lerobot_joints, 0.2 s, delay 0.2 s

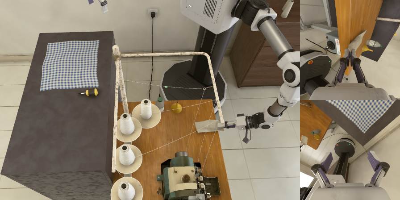R joints 152 6 78 0 -74 0, 584 -275 469, 0 9 -100, -5 -100 -9, 96. L joints 98 58 92 65 -55 -80, 442 428 11, 51 -71 -49, 35 -35 87, 2. Torso joints 657. Camera 1110 535 1196, -38 -36 -85, -68 73 0
{"right_j1.pos": 152.0, "right_j2.pos": 5.8, "right_j3.pos": 78.0, "right_j4.pos": 0.0, "right_j5.pos": -74.1, "right_j6.pos": 0.0, "right_grip.pos": 100, "left_j1.pos": 98.4, "left_j2.pos": 57.7, "left_j3.pos": 92.3, "left_j4.pos": 65.3, "left_j5.pos": -55.1, "left_j6.pos": -79.9, "left_grip.pos": 2, "t1.pos": 657.4}

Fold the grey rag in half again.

{"right_j1.pos": 152.1, "right_j2.pos": 5.9, "right_j3.pos": 78.0, "right_j4.pos": -0.1, "right_j5.pos": -74.1, "right_j6.pos": 0.0, "right_grip.pos": 100, "left_j1.pos": 115.5, "left_j2.pos": 62.7, "left_j3.pos": 102.0, "left_j4.pos": 43.4, "left_j5.pos": -27.0, "left_j6.pos": -57.7, "left_grip.pos": 0, "t1.pos": 657.3}
